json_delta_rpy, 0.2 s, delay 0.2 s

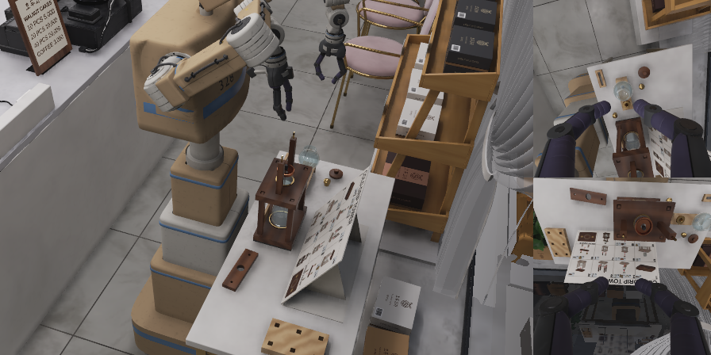R 288 -92 521, 26 -1 -97, 1 100 -1, 31, tips 0 -24 146, 0 23 146. L 322 350 379, 0 0 -100, 98 -18 0, 26, tips 0 22 146, 0 -21 146. Base. Camera 611 -1435 1483, -20 72 -66, 95 31 5

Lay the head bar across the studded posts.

{"right": {"position": {"x": 0.9, "y": 2.6, "z": 0.0}, "rotation": {"roll": -0.1, "pitch": 0.1, "yaw": 0.0}}, "left": {"position": {"x": 0.7, "y": 2.4, "z": -1.0}, "rotation": {"roll": -0.1, "pitch": 0.0, "yaw": 0.0}}, "base": {"forward": -4.4, "left": -6.3, "turn_left": -1.8}}
